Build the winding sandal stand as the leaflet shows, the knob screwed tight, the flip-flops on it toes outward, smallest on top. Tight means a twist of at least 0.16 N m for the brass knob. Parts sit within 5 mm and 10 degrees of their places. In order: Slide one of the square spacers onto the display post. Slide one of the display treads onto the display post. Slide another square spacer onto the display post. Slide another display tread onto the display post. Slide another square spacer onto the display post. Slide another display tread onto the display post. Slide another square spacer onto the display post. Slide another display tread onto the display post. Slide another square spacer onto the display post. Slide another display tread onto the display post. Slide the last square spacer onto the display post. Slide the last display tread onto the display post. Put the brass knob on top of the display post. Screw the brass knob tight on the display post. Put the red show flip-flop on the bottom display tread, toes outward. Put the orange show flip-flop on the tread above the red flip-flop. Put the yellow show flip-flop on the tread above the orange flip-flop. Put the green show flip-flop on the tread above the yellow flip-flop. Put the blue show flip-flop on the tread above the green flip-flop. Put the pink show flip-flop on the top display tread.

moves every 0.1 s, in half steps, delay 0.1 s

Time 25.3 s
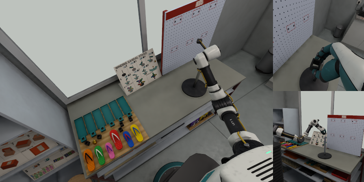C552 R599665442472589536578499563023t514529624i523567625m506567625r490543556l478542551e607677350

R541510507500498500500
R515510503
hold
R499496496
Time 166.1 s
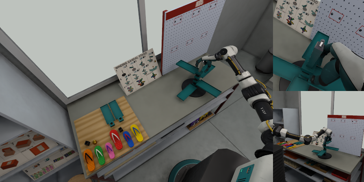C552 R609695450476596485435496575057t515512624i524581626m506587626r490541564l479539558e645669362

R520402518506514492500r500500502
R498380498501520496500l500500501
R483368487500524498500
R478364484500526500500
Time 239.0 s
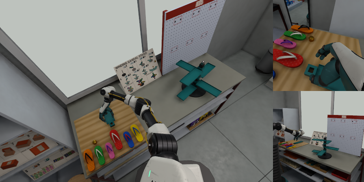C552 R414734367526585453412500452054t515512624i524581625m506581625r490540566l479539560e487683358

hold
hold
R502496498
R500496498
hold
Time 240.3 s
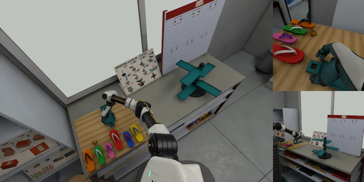C552 R416747364526585453412500452054t515512624i524581625m506581625r490540566l479539560e487689355

R504514491
R503502495
hold
R503500497500500500500m500501501
hold
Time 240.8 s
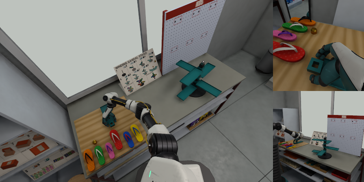C552 R416749363525585453412500452054t515512624i524581625m506581625r490540566l479539560e486690354

Rt500505500i500495500m500496501
R503498495
Rt500505500i500495500m500495500
Rt499504500i500495500m500495500
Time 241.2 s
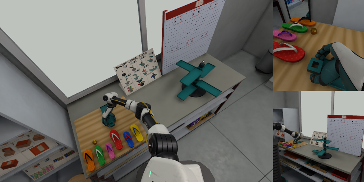C552 R416749363525585453412499452048t516515624i524577625m507580625r490540566l479539560e487690354

Rt499504500i500495500m500495500
Ri500495500m499495500
Rt500499500i500495500m499495500
Ri499500500m499494500
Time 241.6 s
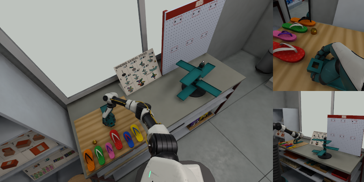C552 R416749363525585453412499452041t515518624i524571626m507577626r490540566l479539560e487690354

hold
Ri500501500m500494500
Rm500494499
Rm500493499
Rm499493499
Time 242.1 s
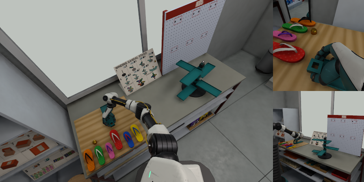C552 R416749363525585453412499452041t515517624i524572626m507574626r490540566l479539560e487690354

R506496499
R506482499504500501500m499494500
R504464499507500503500t500501500i500498500m500499500
R502436498512500506500t502517497i499491498m500494497r500500498l500500499
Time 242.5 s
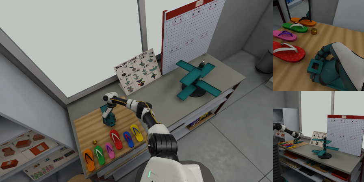C552 R416747363524586455412500452039t515516624i524572626m506570626r490540566l479539560e488689355

R497416497514504507500t503533491i498484496m500487494r500500497l500500497
R485402505515518503500t504541486i498481494m499481492l501500497
R469394519514534499500t504539486m499481492r500500497
R458394530511546495500t505540485i498479493m499479491r500500497l501501498
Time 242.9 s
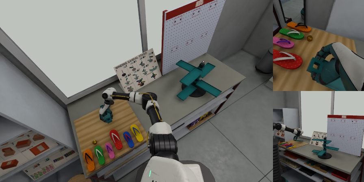C552 R413730365519591462408502460034t514521624i524569625m507570625r490540563l479539557e498677364

R451400538509552494500l500500498
R449406536507554494500r500500497l500500498
R450412532505556495500l500500498
R452418531505556497500i496480494r500500497l500501498
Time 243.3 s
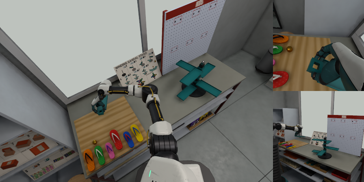C552 R401707374507592462400509503033t514521624i525569625m508570625r491540559l479540554e499663368

R455424529505554497500
R457426528506556499500
R457426528504556501500r499501499l500501498
R459428526504556501500
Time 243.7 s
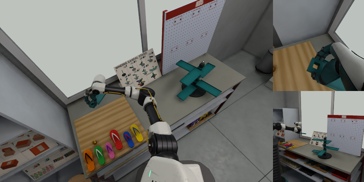C552 R390692381493594465410509542033t514521624i523569625m507570625r490540557l479541552e491670365

R460430523503556503500
R462430523503556505500t506540485m498479491r500502499
R464432524503556505500
R468434522501556506500
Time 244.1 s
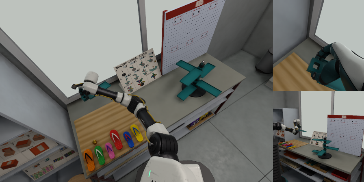C552 R382679387478593472431505572033t515521624i523569625m507569625r490542556l478541551e477676358

R471438519502556508500
R475442518502554508500
R479448515502548508500
R484460510503538505500
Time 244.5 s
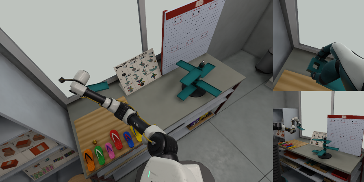C552 R375666392463591484464502593033t516520624i523569625m506569625r490542556l478541551e458675347

R489472505503526503500
R494486501502512502500
R500494498502504500500
R503496497
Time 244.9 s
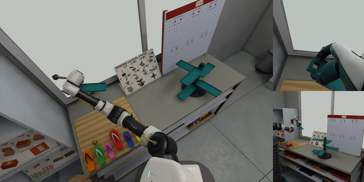C552 R372662394458590492480500598033t516520624i523569625m506569625r490542556l478541551e450671340

hold
Rt503540484
hold
hold
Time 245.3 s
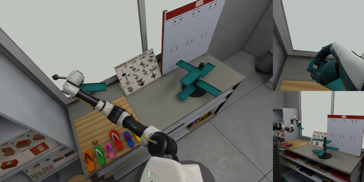C552 R372662394458591492480500598033t515521624i523569625m506569625r490542556l478541551e450671340

hold
R503498495
hold
hold
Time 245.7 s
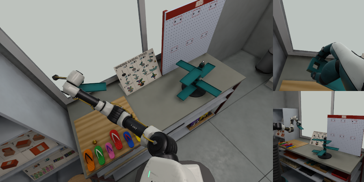C552 R372662394458591492480500598033t515521624i523569625m506569625r490542556l478541551e450671340

hold
B500500498
B499499492
B497498482
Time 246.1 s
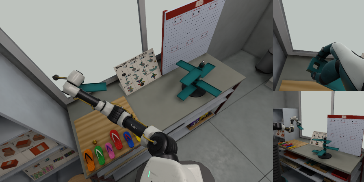C552 R374662395458591492481500598033t515521624i523569625m506569625r490542556l478541551e451672341

B496497473
B495496464
R504494499 B493495455
B492495448
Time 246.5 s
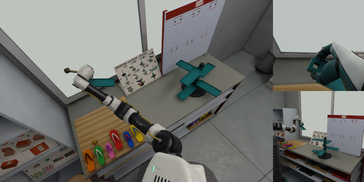C552 R390662408458591496489500599033t515521624i523569625m506569625r490542556l478541551e460672346

B491494441
B490493435
B489493430
B489493425
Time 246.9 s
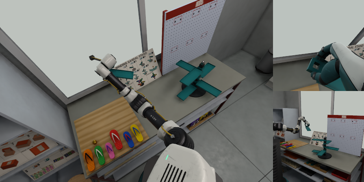C552 R433662434458591505511500599033t515521624i523569625m506569625r490542556l478541551e490671359

B488492422
B488492420
B488492420
B488492421
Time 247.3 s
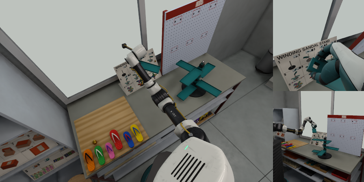C552 R487662452460591515535500594033t515521624i523569625m506569625r490542556l478541551e525671365

B488492422
Rt503540485i499480494 B488493423
B488493426
B490493433
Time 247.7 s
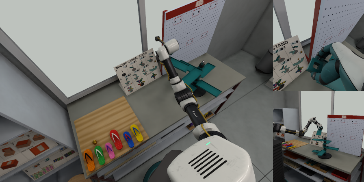C552 R542662455465591524555500583033t514521624i525569625m507569626r490542556l478541551e558671362

B491494438
B492494444
B493495452
B494496459
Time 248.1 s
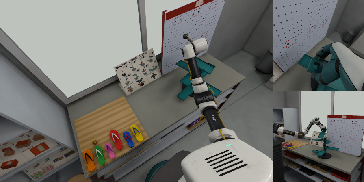C552 R582662450469591529569500572033t513521624i525569625m507570626r490542556l478541551e582671356

B495497468
B496497478
B498498487
hold
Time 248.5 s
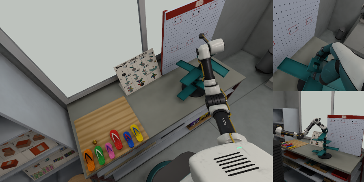C552 R599662445471590532574500567033t513521624i525569625m507570626r490542556l478541551e592671351

hold
Rt506540484
hold
hold
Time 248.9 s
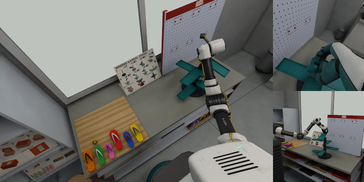C552 R599662445472591532574500567033t514521624i525569625m507570626r490542556l478541551e592671351

hold
hold
hold
R503496495494502491500
R511496495487504480500
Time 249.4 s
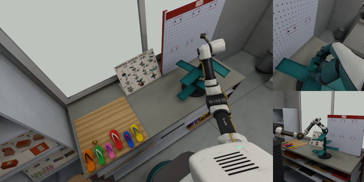C552 R599662445472591532574500567033t514521624i525569625m507569626r490542556l478541551e592671351

R516498497484506473500
R517502494481506471500
R513518495485504477500
R505530497491502488500
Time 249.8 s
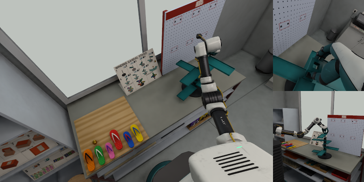C552 R603663445488597522576495564033t514521624i525569625m507569626r490542556l478541551e585667354

R503524495
R501506496
hold
hold
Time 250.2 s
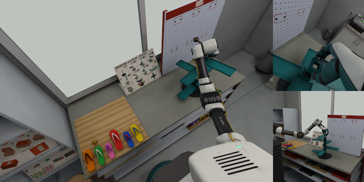C552 R604668445494598518576493564033t514521624i525569625m507569626r490542556l478541551e584669353

R497498495498502500500
R497502495497502503500
R499504494495502503500t506540484
R501504494495502503500
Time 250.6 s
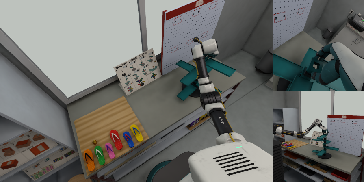C552 R604669444492598517577495563033t515521624i525569625m507569626r490542556l478541551e584668354

R499506496
R499510496
R499512496500500500500
R499510496
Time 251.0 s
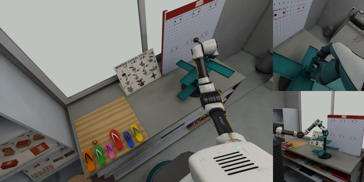C552 R604671444491599515578498563033t516521624i525569625m507569626r490542556l478541551e584668353

R499504496
hold
hold
hold
hold
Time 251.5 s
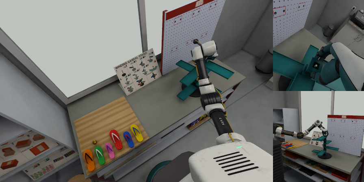C552 R604673444491598515578498563033t516521624i525569625m507569626r490542556l478541551e585670353

hold
R502494498
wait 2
R501502496500500500500
R499510496500498500500
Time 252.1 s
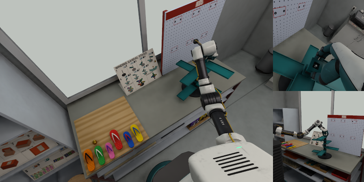C552 R604673444491598515578498563033t515520624i525569625m507569626r490542556l478541551e585670353

R499516496
R502516498
hold
hold
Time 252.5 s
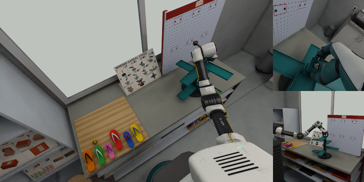C552 R604677444490598515577498564033t515520624i525569625m507569626r490542556l478541551e586672352

hold
R499500496t504531490i497485496m499484493
Rt501511498i499495499m500494498
Rt500499500i500501500m500501500
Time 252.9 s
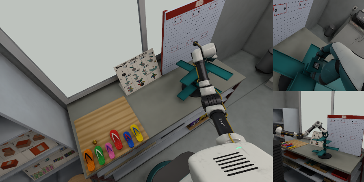C552 R604677444491598515577498564034t516519624i524569625m507569625r490542556l478541551e586672352

Rt500497500i501503500m500503500
Rt500496500i501505500m500505500
Rt500491500i500513500m500513500r500500503l500500503
Rt500493500i499510500m499510500r500499504l500499503
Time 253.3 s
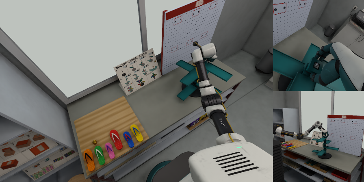C552 R604678444491599514577498564047t516514624i525576625m507576626r490542557l478541551e586673352

R499494496t500497500r500500505l501498506
Rt500501500i499501500r500500504l500499504
Rr500500503l500500503
R501492496m500499500l500500502
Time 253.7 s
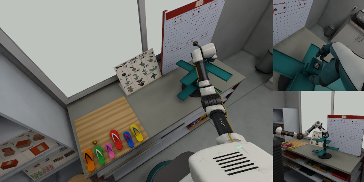C552 R604677444491599514577498564055t516511624i524582625m506582626r490542563l478540557e586672352

R507476486498500498500r500500502
R515458474495498495500t499501500
R519450455492492492500r500500502l500500501
R511452440487484489500r500499501
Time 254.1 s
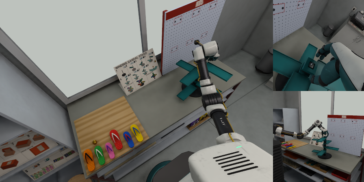C552 R607671439494599511575498566054t515512624i524582625m506581626r490542565l478540559e588671352

R474462448490466492500
R431472466495450495500r500499501l501499501
R409480477498444498500
R405484480498444498500
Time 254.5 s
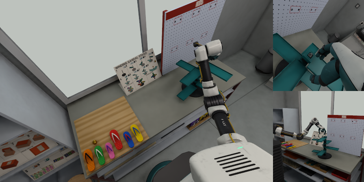C552 R598666432497600505556498583054t515512624i524582625m506581626r490541566l479539560e589673351

R407488480498442498500
R407496478498442498500
R406502476498442500500
R406508476498442500500
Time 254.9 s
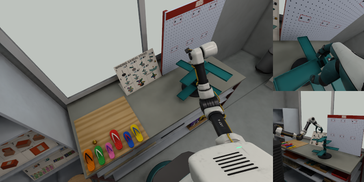C552 R579665427497600502516499599054t515512624i524582625m506581626r490540566l479539560e584676351

R409512477500444500500
R409518479500444498500
R411534479500444498500
R414554480500446500500
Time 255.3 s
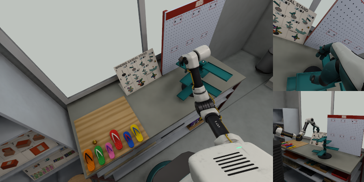C552 R559669423498600500475499597054t515512624i524582625m506581626r490540566l479539560e578680350

R422580481500450500500
R431598483500456500500
R437608485500462500500
R441610484500466500500
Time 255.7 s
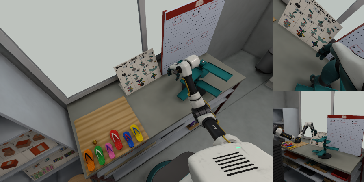C552 R543688420499600499442500582054t515512624i524582625m506581626r490540566l479539560e575689344

R446612486502468500500
R449612485502470500500
R456606485500474500500
R460600486500476500500
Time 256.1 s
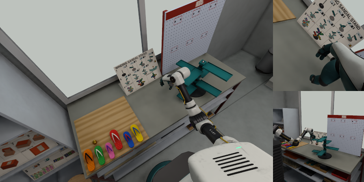C552 R531715417500600499423500564054t515512624i524582625m506581626r490540566l479539560e571701335

R469576491502480500500
R478552493502486500500
R489524496
hold
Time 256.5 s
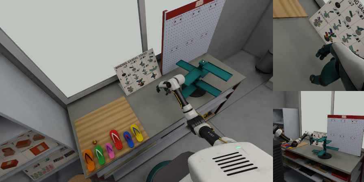C552 R526728416500600500417500556054t515512624i524582625m506581626r490540566l479539560e568704332

hold
hold
B500501502
B500502510
B500505520
